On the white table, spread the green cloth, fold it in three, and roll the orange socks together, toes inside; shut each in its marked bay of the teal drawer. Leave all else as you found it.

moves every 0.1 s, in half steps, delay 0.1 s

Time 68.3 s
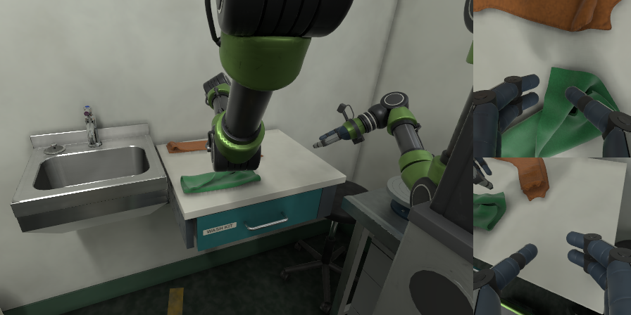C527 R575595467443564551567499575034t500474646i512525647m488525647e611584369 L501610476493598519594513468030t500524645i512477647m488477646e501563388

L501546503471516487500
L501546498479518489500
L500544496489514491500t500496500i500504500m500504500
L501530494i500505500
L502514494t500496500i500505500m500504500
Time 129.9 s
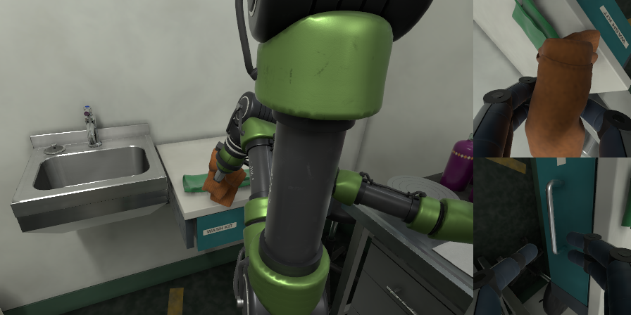C527 R540634412471570565472429564034t500474646i512525647m488525647e629583351 L496593417486566574451560437012t500519646i512491648m488489648e518584311

R471576568
R471576568
R475566559
R481552546
R488530528
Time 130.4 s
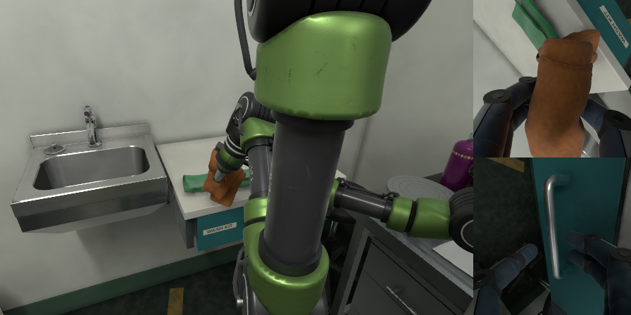C527 R534648425472570565472429564034t500474646i512525647m488525647e619584356 L496593417486566574451560437012t500519646i512491648m488489648e518584311

hold
hold
Rt500505500i500495500m500496500
Rt500506500i500494500m500495500
Rt500506500i500494500m500495500
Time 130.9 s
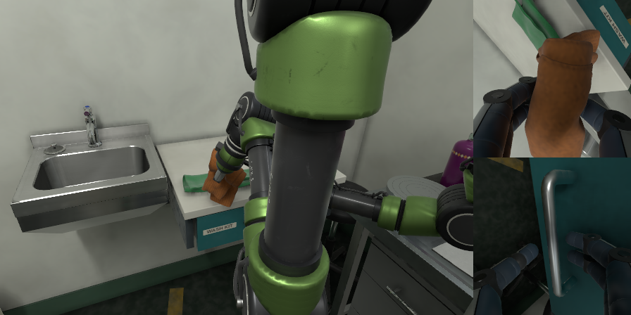C527 R533652429471570565472429564030t500476646i512523647m488524647e615584358 L496593417487566574451560437012t500519646i512491648m488489648e518584310

Rt500506500i500494500m500495500
Rt500506500i500494500m500495500
Rt500506500i500494500m500495500
Rt500506500i500494500m500495500
Rt500506500i500494500m500495500
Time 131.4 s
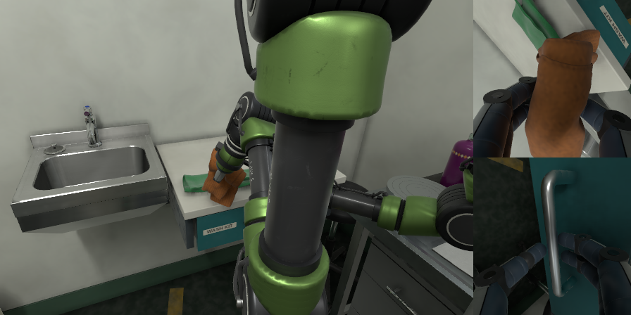C527 R533652429471570565472429564014t500485646i512515647m488517647e615584358 L496593417487566574451560437012t500519646i512491648m488489648e518584310

Rt500506500i500494500m500495500
Rt500506500i500499499m500495500
Rt500501500m500497500
Rt500510495i500490496m500493497
Rt500519489i500481492m500485493
Rt500525484i500476489m500480490
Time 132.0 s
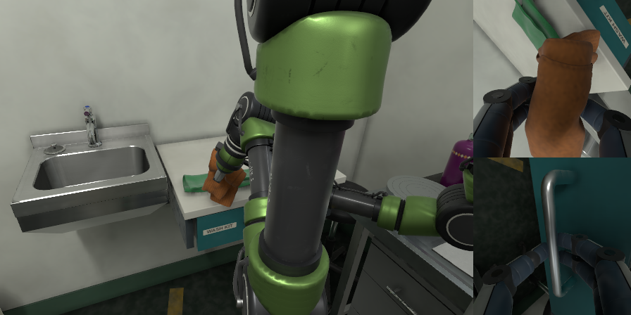C527 R533652429471570565472429564002t500492646i512511647m488511647e615584358 L496593417487566574451560437012t500519646i512491648m488489648e518584310

hold
R501494498500500500500i500481490
Rt500521487i500483491
Rt500521488m500486493
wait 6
R519490456 L504498495505492493500
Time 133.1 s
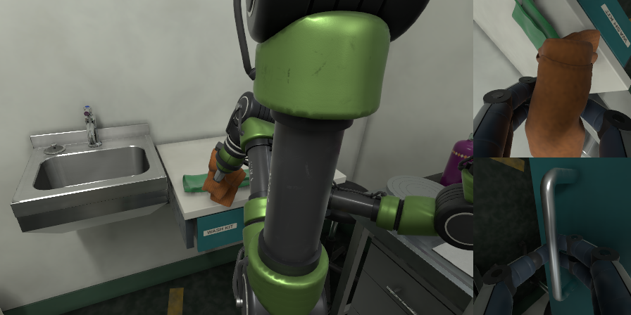C527 R533653429472571565472429565000t500495643i512506645m488507645e615584359 L496593417487566574451560437012t500519646i512491648m488489648e518584310

R537490413 L506500492507486488500
R553490379 L507500488511480483500
R557490370 L508498486511478483500
R557490370 L507498488512478481500
R556492372 L507500490510476481500
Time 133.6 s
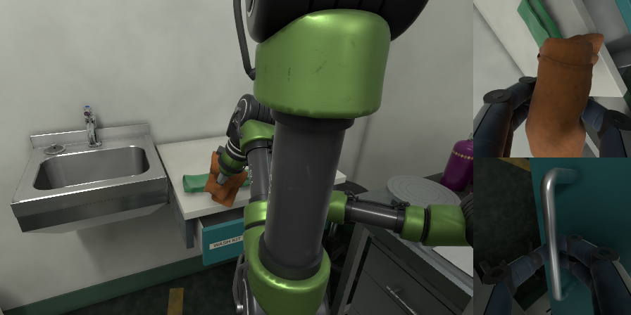C527 R540653413472571565472429565000t500495643i512506645m488507645e627583352 L497593416484564576463567436012t500519646i512491648m488489648e518584308

R556492372 L507500490509476480500
R556492372 L507500490509476480500
R557490370 L507500488509478478500
R557490370 L507500488509478478500
R558492373 L507500488509476478500
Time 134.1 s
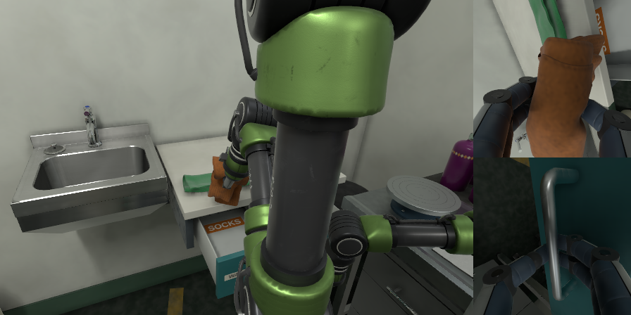C527 R551653386472570565472429564000t500495643i512506645m488507645e645580354 L498593414480561577485576436012t500519646i512491648m488489648e518583305

R556492378 L507500490508476477500
R547492398 L507500490508476477500
R536492424t500516491i500488494m500489494 L507498490506476476500
R524492454t500506497i500496498m500496498 L507498490506474476500
Rt500499500i500501500m500501500 L507500490506474476500
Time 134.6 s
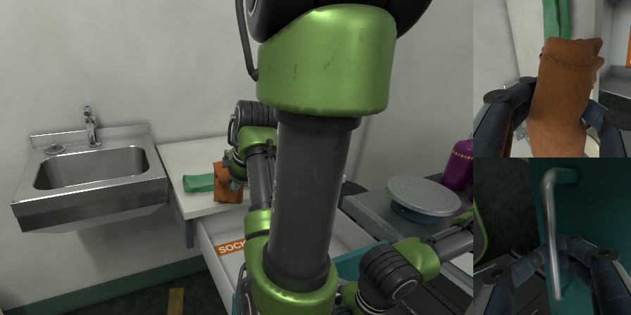C527 R561653364471570565472429564000t500495644i512505645m488506645e650578368 L499593413477560577506580440012t500519646i512491648m488489648e519583303

Rt500498500i500502500m500503500 L508500491504474476500
Rt500498499i500504500m500504500 L508500491504476476500
Rt500498499i500504500m500504500 L508500491504476476500
Rt500488500i500514500m500514501 L507500490502476475500
Rt500484501i500517500m500515501 L507500490502474475500
